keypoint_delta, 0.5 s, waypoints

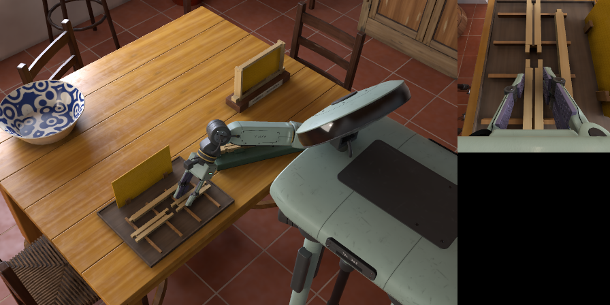R -129 1368 1057, -44 78 -44, -70 0 71, 33. Camera 1406, 1 74 68, 100 -1 0

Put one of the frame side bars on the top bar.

R504471504482504528529505481
